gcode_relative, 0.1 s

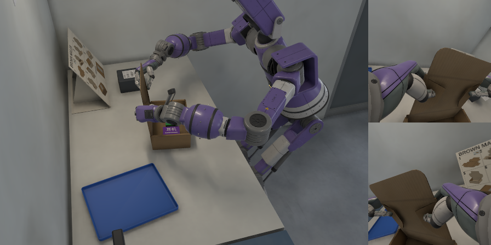R 613 -80 193, 11 81 -57, 99 -14 0, 2, tips 16 32 123, 20 50 125, 4 49 124, -12 49 120. L 636 81 193, -9 -81 -57, -99 12 0, 1, tips 15 -36 124, 20 -53 125, 5 -52 123, -12 -52 120. Base. Camera 758 1210 1063, -19 -74 -64, -97 25 0

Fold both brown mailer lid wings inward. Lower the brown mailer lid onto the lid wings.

T1 G91 G1 X-4.0 Y-1.9 Z1.6 A0.0 B-0.8 C-0.1 S0.0
T1 M100 (thumb) -1.6 -15.3 10.1
T1 M100 (index) 1.4 11.6 8.1
T1 M100 (middle) -1.0 4.8 3.4
T2 G91 G1 X0.0 Y0.0 Z0.0 A0.0 B0.0 C0.0 S0.0
